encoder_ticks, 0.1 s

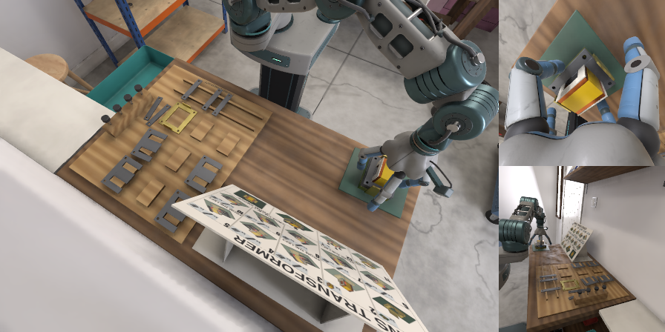R joints -8 -66 56 59 0 64 162, 367 517 46, 0 0 -100, 4 -100 0, 88, tips 0 -52 157, 97 0 156, 0 55 158, -97 0 156. Torso joints 591. Base. Camera 758 335 617, -37 -21 -91, -51 86 1
1954,1301,2690,2719,2049,2781,3886,88,0,-52,157,97,0,156,0,55,158,-97,0,156,591,0,0,2048

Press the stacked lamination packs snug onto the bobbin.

1958,1297,2688,2724,2049,2779,3887,89,0,-52,157,98,0,155,0,56,158,-97,0,156,591,0,0,2048
